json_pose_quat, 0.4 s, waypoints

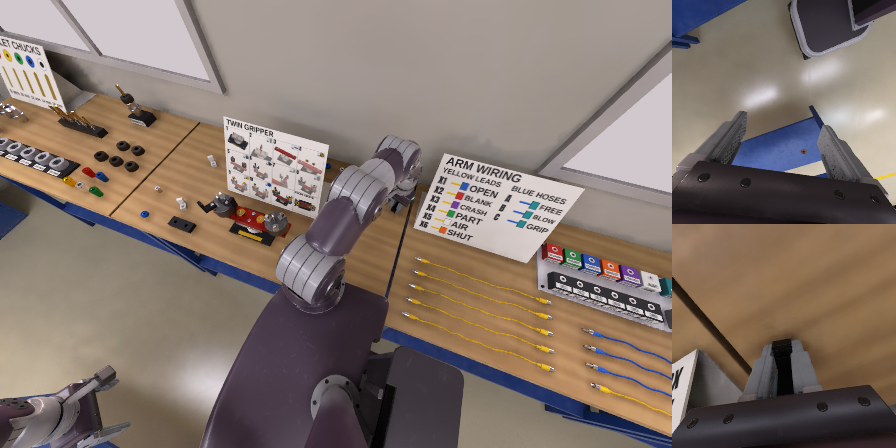R -68 -663 20, 0 0 -100, 94 -35 0, 22. L 397 194 182, 0 0 -100, -84 54 0, 89. Base. Head -69 61. Camera -36 -65 859, 17 -46 -87, -93 -36 0
{"right": {"position": [-0.068, -0.663, 0.020], "rotation": [0.001, -0.821, -0.570, -0.001], "gripper": 0.022}, "left": {"position": [0.397, 0.194, 0.182], "rotation": [0.001, -0.481, 0.877, 0.000], "gripper": 0.089}, "base": [0.000, 0.000, 0.000], "head": [-1.207, 1.058]}

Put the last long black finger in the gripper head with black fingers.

{"right": {"position": [0.037, -0.621, 0.125], "rotation": [0.000, -0.776, -0.631, -0.001], "gripper": 0.000}, "left": {"position": [0.397, 0.195, 0.182]}}
